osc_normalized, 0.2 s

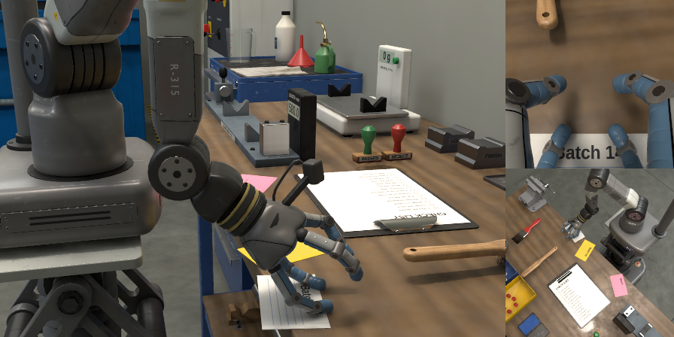R 317 -247 30, 76 -15 -63, -57 -61 -55, 58, tips 0 -36 123, 36 0 123, 0 35 123, -35 0 123. Camera 84 -834 357, 21 93 -29, 97 -22 -1

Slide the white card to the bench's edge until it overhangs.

[-0.010, -0.002, 0.065, 0.000, 0.000, 0.000, 0.03, 0.000, 0.000, 0.000, 0.000, 0.000, 0.000, 0.000, 0.000, 0.000, 0.000, 0.000, 0.000]
